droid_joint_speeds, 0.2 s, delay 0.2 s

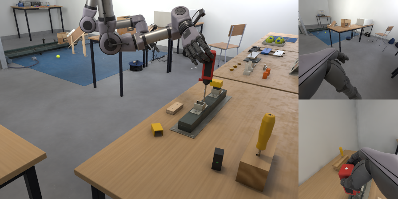R joints -2 -2 107 -60 -88 127, 422 -421 253, 59 -41 -70, -50 -86 8, 36, tips 16 21 124, 23 72 126, 5 72 125, -13 72 121, -36 84 110. L joints -21 5 120 139 78 -58, 361 326 103, 60 12 -79, 25 -97 4, 96, tips 15 12 123, 26 -105 124, 5 -106 125, -16 -106 122, -40 -102 103. Torso joints 589. Base. Camera 39 -1236 475, 17 89 -43, 98 -18 2

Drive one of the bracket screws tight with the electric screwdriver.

[0.00, 0.00, 0.00, 0.00, 0.00, 0.00, 0.78, 0.000, 0.000, 0.000, 0.000, 0.000, 0.000, 0.000, 0.000, 0.000, 0.000, 0.000, 0.000, 0.000, 0.000, 0.000, 0.00, 0.00, 0.00, 0.00, 0.00, 0.00, 0.00, 0.000, 0.000, 0.000, 0.000, 0.000, 0.000, 0.000, 0.000, 0.000, 0.000, 0.000, 0.000, 0.000, 0.000, 0.000, 0.000, 0.000, 0.000, 0.00]
